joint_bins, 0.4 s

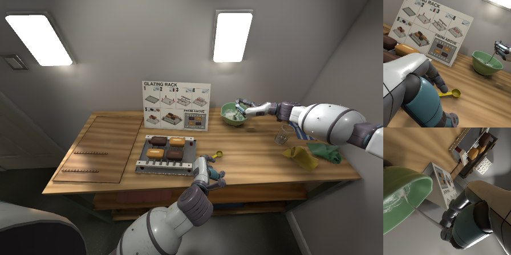R joints 79 45 -96 72 2 41 -33, 843 -151 200, 83 56 -4, -55 79 -28, 0, tips 21 49 152, 32 67 154, 7 64 154. L joints -1 19 -44 134 -31 -69 105, 444 -44 123, 49 -59 -64, -77 -63 0, 30, tips 21 -23 153, 22 -93 154, 9 -54 93. Torso joints 566. Base. Camera 108 13 726, 67 12 -73, 17 -99 0

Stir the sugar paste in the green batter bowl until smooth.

129 118 129 107 126 138 132 0 128 128 128 128 128 128 128 128 128 128 128 128 128 127 128 128 64 128 128 128 128 128 128 128 128 128 128 128 128 128
